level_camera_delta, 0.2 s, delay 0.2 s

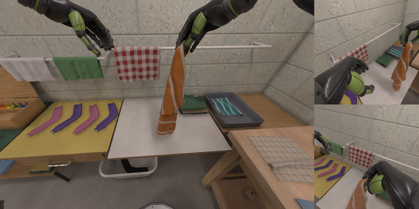R 77 82 377, -48 88 3, -18 -13 97, 0, tips 15 45 121, 22 56 125, 4 55 124, -12 52 122, -27 54 109. L -172 81 379, 43 90 -5, -32 10 -94, 49, tips 15 -15 125, 21 -79 125, 4 -79 126, -13 -79 121, -27 -82 110. Base. Head 0 40. Camera 599, 0 65 76, 100 0 0

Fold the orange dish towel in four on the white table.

R500500500t502511495i499490496m500498500r500501500l500500500 L500500500500500500501t500500500i500500500m500500500r500500500l500500500 B500500500
